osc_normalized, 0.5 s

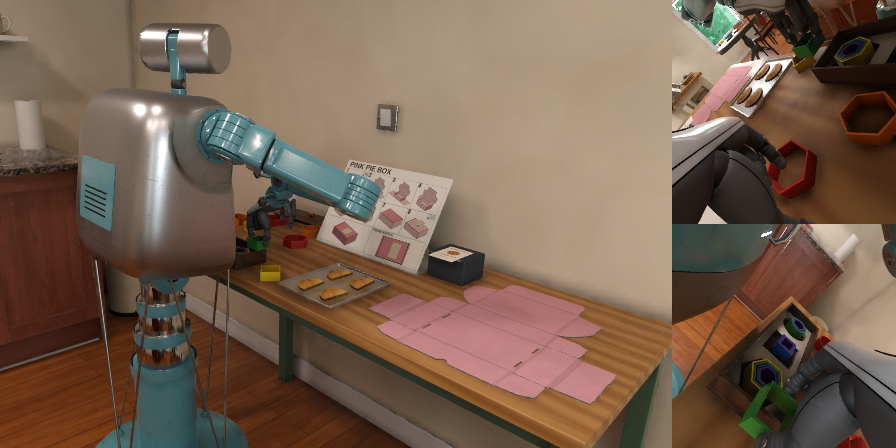R 286 -43 82, 0 0 -100, 0 100 0, 26, tips 15 18 125, 15 74 125, 7 44 63. L 512 101 66, 0 0 -100, 34 94 0, 42, tips 15 -8 124, 15 -85 125, 6 -43 74. Base. Camera -619 -1228 562, 69 67 -28, 70 -71 4

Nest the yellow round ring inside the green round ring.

[0.000, 0.000, 0.000, 0.000, 0.000, 0.000, 0.77, 0.000, 0.000, 0.000, 0.000, 0.000, 0.000, 0.000, 0.000, 0.000, 0.000, 0.000, 0.000, 0.000, 0.000, 0.000, 0.13, 0.000, 0.000, 0.000, 0.000, 0.000, 0.000, 0.000, 0.000, 0.000, -0.058, 0.717, -0.004]
